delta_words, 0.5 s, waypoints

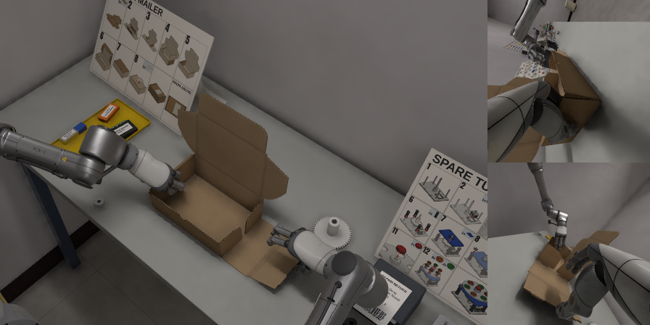R 93 1138 684, -31 85 43, -61 -52 59, 69, tips 12 8 134, 26 94 136, 6 93 136, -11 43 71. L -185 1166 911, 36 81 45, -80 2 60, 4, tips 16 -37 134, 26 -56 135, 7 -58 135, -11 -47 60. Base. Camera 1202, 0 76 65, 100 0 0

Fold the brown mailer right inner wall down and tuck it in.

R left 11 down 20 away 6 tipaway 0 open 1t500500500i500500500m500500500r500500500 L down 6 away 1 tipaway 0 close 4t501480493i497509496m500506497r500500500 B500500499
